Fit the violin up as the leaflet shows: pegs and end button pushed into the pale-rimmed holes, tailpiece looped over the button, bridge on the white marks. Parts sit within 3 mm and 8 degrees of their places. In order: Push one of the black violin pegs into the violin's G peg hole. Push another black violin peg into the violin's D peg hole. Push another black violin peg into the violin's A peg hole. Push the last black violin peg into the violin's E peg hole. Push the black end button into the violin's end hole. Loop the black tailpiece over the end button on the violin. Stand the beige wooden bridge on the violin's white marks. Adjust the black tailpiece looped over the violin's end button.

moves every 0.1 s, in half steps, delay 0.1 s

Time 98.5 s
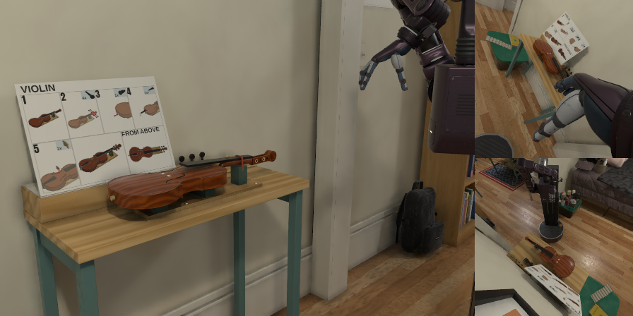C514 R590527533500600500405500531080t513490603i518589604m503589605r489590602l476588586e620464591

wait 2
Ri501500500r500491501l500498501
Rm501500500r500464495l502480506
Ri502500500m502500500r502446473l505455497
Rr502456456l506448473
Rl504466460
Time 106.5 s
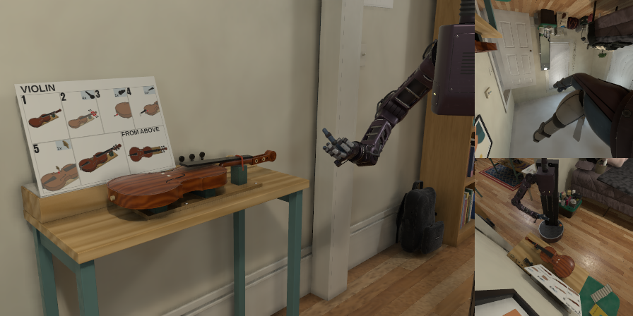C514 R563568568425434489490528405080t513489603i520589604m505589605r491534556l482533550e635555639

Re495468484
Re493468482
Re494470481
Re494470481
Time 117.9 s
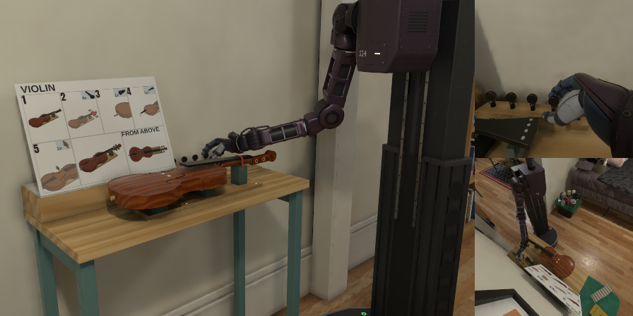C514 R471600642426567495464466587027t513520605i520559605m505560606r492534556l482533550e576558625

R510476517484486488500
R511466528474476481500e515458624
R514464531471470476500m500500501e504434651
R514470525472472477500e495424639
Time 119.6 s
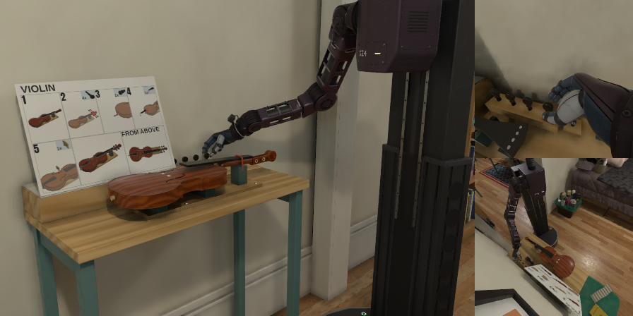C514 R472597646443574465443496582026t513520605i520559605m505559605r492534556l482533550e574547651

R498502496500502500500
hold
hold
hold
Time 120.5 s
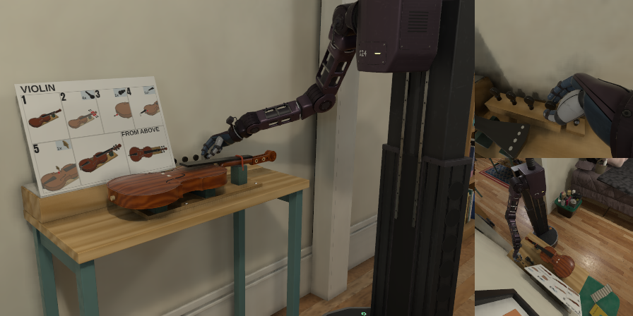C514 R471598645443574465444496583017t513525604i520555605m505555605r492534556l482533550e573547649

Rt500504500i500496500m500496500
Rt500504500i500495500m500495500
Rt500504500i500495500m500495500
Rt500504500i500495500m500495500
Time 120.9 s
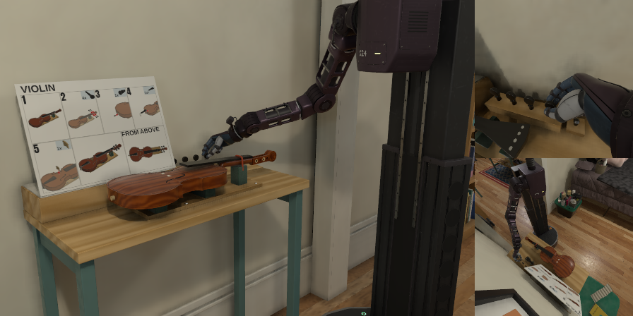C514 R471598645443574465444496583009t513529604i520550605m505550605r492534556l482533550e573547649

Rt499500500i500495500m500495500
Rt500505498i499498499m500499499r500500499
R501500498t501512496i499496498m500497498r500500498l500500499
Rt502519493i498495497m499495496r500500497l500500498
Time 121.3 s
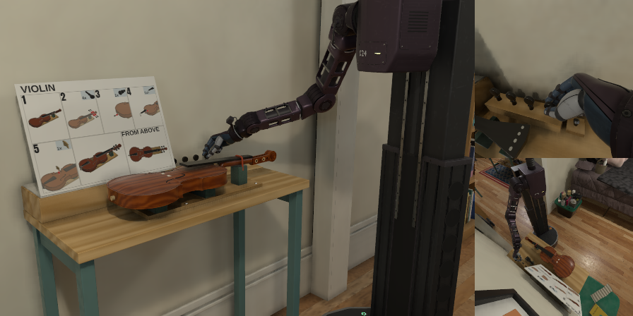C514 R471598645443574465444496583005t513529605i520546606m505547606r492534556l482533550e573547649

R501498498i499493497m499493496l501500498
R501490498t502516494i498492497m499492496r500500498l501500498
R501478498t502515494r500500498l501500498
R501466498r500500498
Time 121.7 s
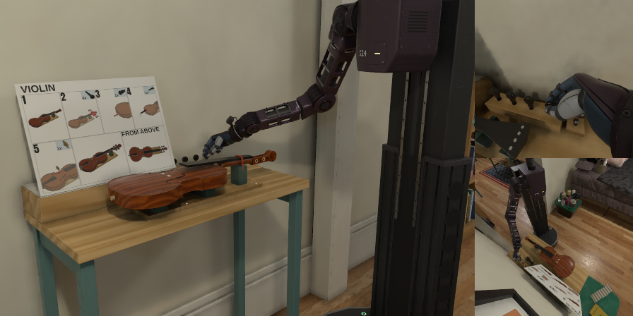C514 R471598645443574465444496583003t513532604i520547605m505548605r492534553l482533548e574547649

R501454498498500499500r500500498l500500498
R507452498492498494500e498466546
R515458496481498486500r500500498l500500498
R529468492468496473500
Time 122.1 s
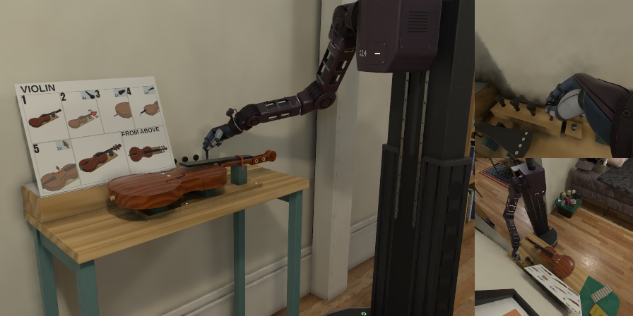C514 R472590645444575464444498583003t513532604i519548605m505547605r492533551l482533545e574544654

R541474488453494462500
R548482486444492455500i499491497r500501498l500501499
R549492484439494452500
R549502484437494450500
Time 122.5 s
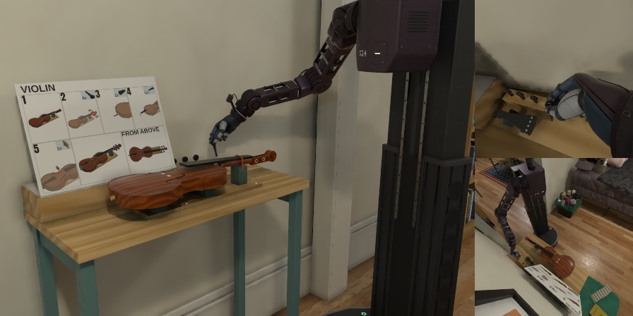C514 R480585643464570439446538575003t513532604i520548606m505547605r492534548l482534544e571526670

R548508486439494452500
R545512486439494452500
R545516484437494450500
R544522478436494452500
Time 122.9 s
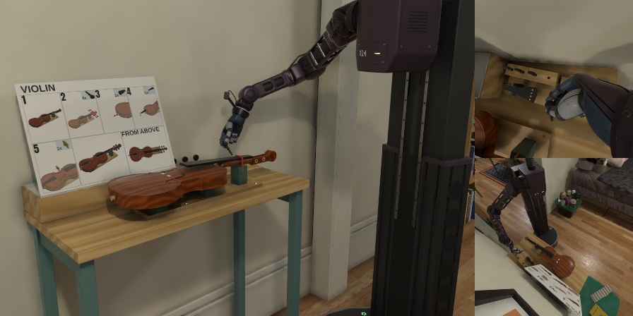C514 R489586640483553417460574555003t513532604i520547606m505547605r492534548l482534543e568521673

R544532471438494453500
R542536467442494457500
R536534465452494464500e455540446
R531526468466496475500e466522465
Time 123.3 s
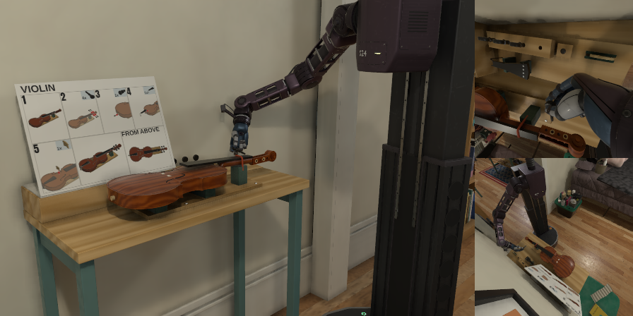C514 R497591635498518402486597518003t513532604i520547606m505547605r492534548l482534543e563530665

R526520472482498487500t501515494i498491496r500501499l500501499e484508485
R520512480e500502500
R515508486500500497500e505498504
R509502492e502498504
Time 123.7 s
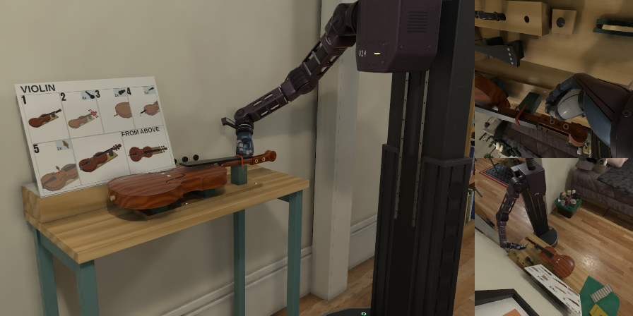C514 R502594630501502400497600502003t513532604i520547605m505547605r492535547l482535543e559532661

R504500495e499498502
hold
R501500498
hold
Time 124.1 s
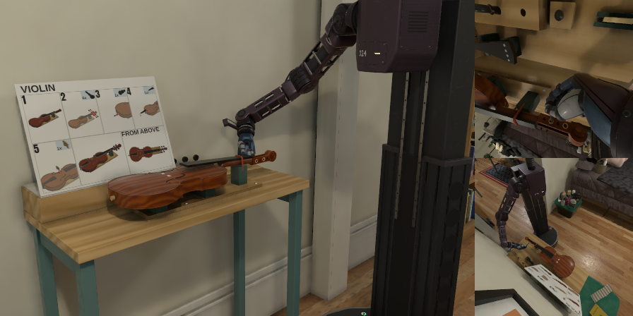C514 R503595629501503400498600503003t513532604i520547605m505547605r492535547l482535542e560532662

hold
R504500495
R503500492504502498500
R504500491505504496500
R506498489508504496500
R508498489
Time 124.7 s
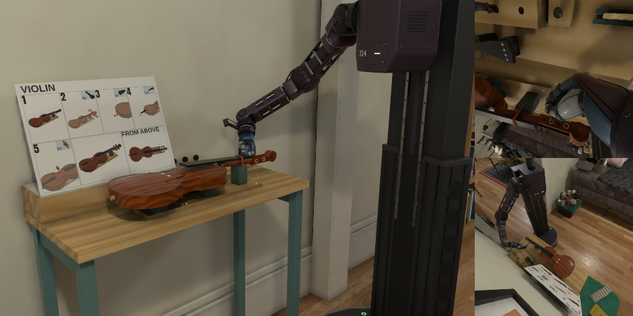C514 R504595628499505400499600505003t513532604i520547605m505547605r492535547l482535542e561532663

R510498487
R507498490
R506500492
hold
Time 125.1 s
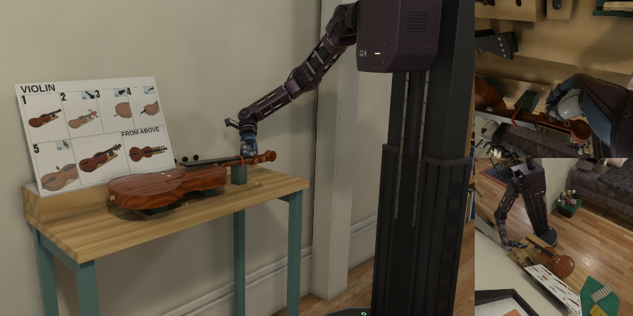C514 R505595626499507400500600507003t513532604i520547605m505547605r492535547l482535542e563531665

hold
R501498498
Rt500515495m500493497r499501500
hold
hold
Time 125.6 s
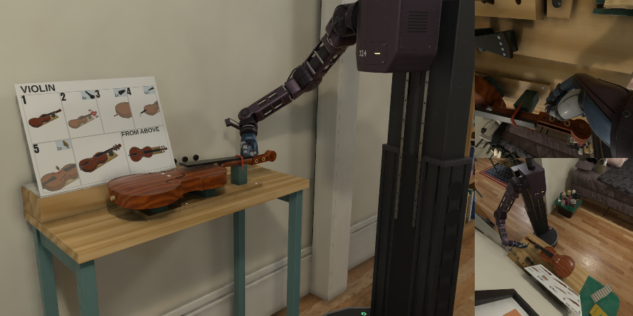C514 R505595626499507400500600507003t512531604i520547605m505547605r492535547l482535542e563531665

R505500494t502523489i498487494m500489494l500500501
R508500489499500502500t504531483i497483492m499485492
R515500484t504531482m499484491
R518498479t504531482i496482491
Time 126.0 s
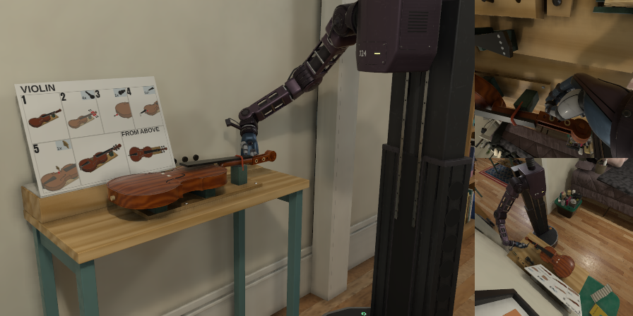C514 R506595625498506400500600506002t513532604i520547605m507547605r491536547l481535543e564531665

R521498476
R520498477t503530483i498481491
R520500477
R518500479
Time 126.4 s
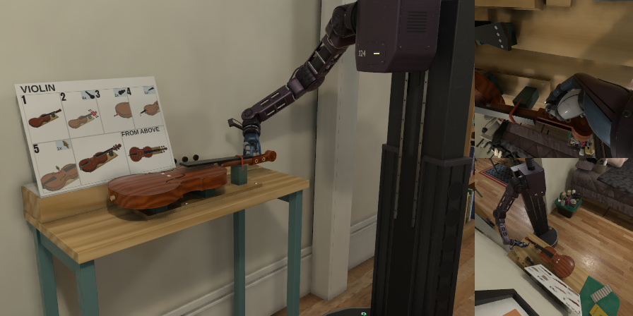C514 R508595623498506400499600506001t513533604i519547605m504547605r491536547l481535543e567530666

hold
hold
R507500490
R504500495
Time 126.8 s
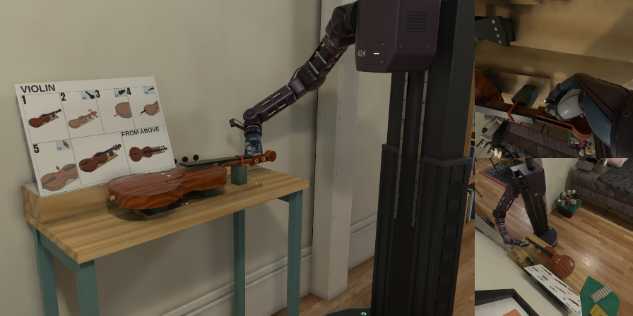C514 R509595622498506400499600506001t513533604i520547605m504547605r491536547l481535543e568530667

R501500498
R497500500
hold
hold
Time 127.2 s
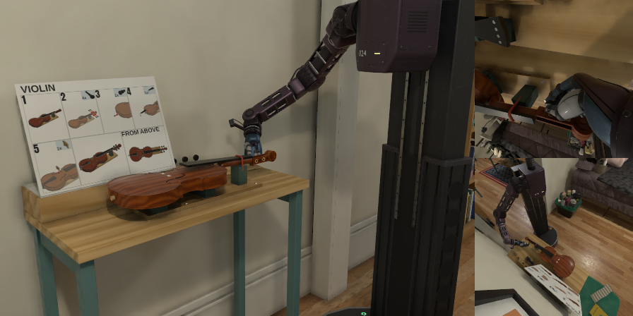C514 R509595622499506400499600506002t512533604i520547605m504547605r491536547l481535543e566531666

R500500500
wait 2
R499498502t501516493i498490496m500491496
R496498505t501500500i500499500m500499500
R494494515t500498500i500502500m500502500
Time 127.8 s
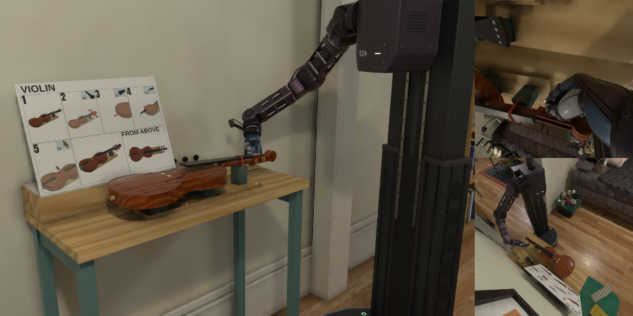C514 R509595622499506400499600506002t512532604i520547605m504547605r491536547l481535543e566531666

R487492528t500497500i500504500m500504500
R478486539507500508500t500490499i501510499m500510499r500500501l500500501
R470480543516500515500t500489500i500511500m501512499r500499504l501498503
R464476541531502526500i499508500m501507500r500499503l500499503
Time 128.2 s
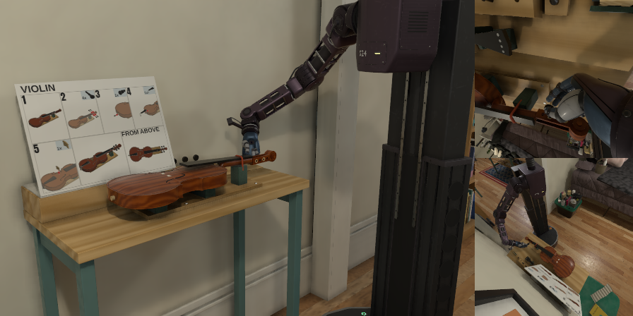C514 R505594628498508400497600508016t512526604i521554605m504555605r491536548l481535544e565528667

R457472538544502535500r500499505l501498505
R449472532553502542500t500499500r500500503
R445474526556502545500m500499500e491430536
R441478518557502548500r500500502
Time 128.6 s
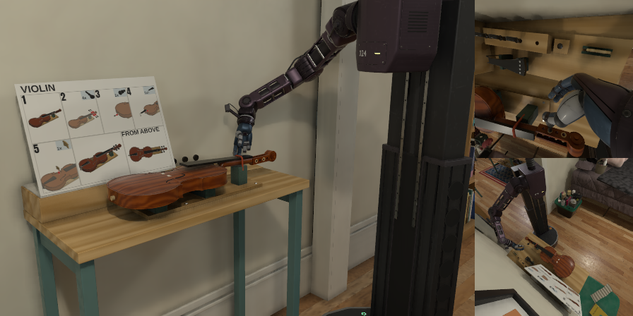C514 R497590636492535407475590536027t512520604i520559605m505559605r491535553l482533549e565517674

R442482511557502548500l500500501
R444484505554502545500e483480502
R446486502550500543500e504524491
R445492504552502544500r500499501e524568475
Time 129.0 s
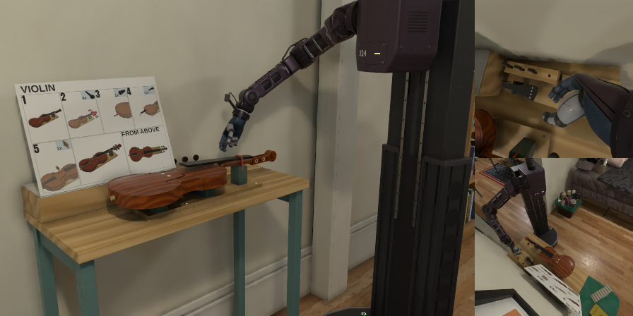C514 R487588639479559422454565561027t512520604i520559605m505559605r491535554l482533550e561510676

R440500507554504545500
R438512509555506546500
R438522506552504544500
R450524503544504535500
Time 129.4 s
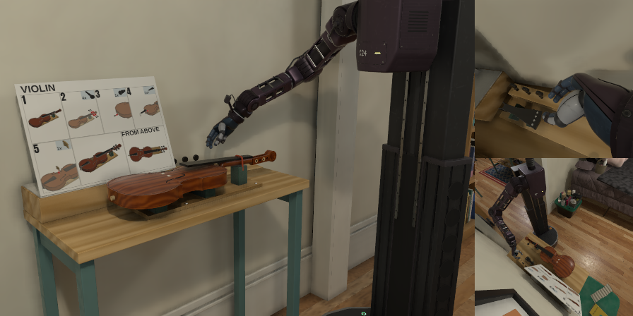C514 R475587641460573444441526576027t512520604i520559605m505559605r491534555l482533550e565525669

R464520501531504526500
R482514501519504514500
hold
R499502502503502502500
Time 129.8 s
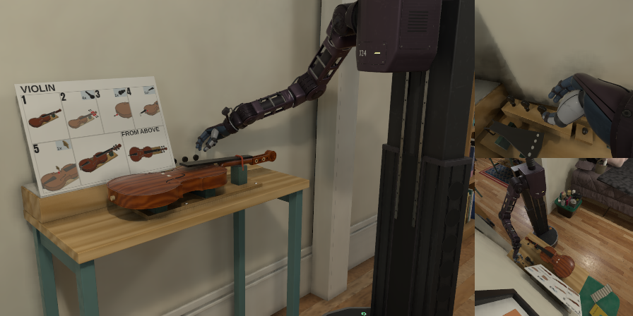C514 R467591641446574461440498580027t512520604i520559605m505559605r491534555l482533550e566538658

hold
R501500498
hold
hold
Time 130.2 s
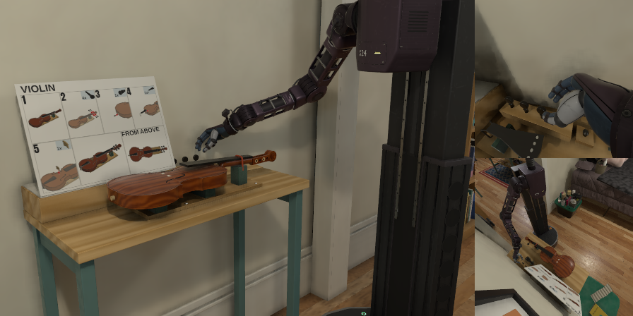C514 R467591642444574462440496580027t512520604i520559605m505559605r491534555l482533550e567539657

R495508496
R489518492
R482526487
R480528483500498500500
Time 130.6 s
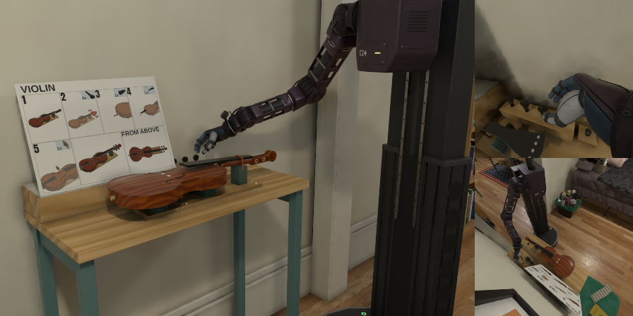C514 R465594641444574462440496580027t512520604i520559605m505559605r491534555l482533550e566540656

R484524485
R488518489
hold
hold
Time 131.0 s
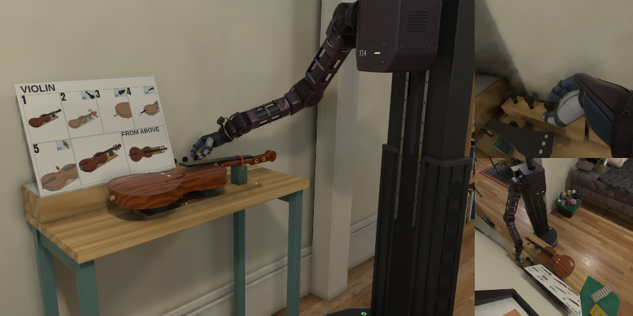C514 R462598639445574462440496580027t512520604i520559605m505559605r491534555l482533550e562543650

R501500498
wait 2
Rt500504501i500495500m500495500
hold
Rm500495500
Rt500505500i500495500m500495500
